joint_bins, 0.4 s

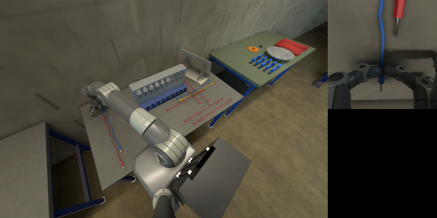R joints -6 77 6 46 -23 57 -81, 828 120 819, 14 2 -99, 20 98 5, 0, tips 0 -13 157, 30 108 169, 0 9 159, -30 107 171. Torso joints 842. Base. Head -44 56. Camera -9 108 1698, 40 -39 -83, -70 -72 0

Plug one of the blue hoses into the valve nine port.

128 123 128 131 128 131 127 0 128 121 132 128 128 128 128 138 135 128 129 126 128 128 128 128 128 128
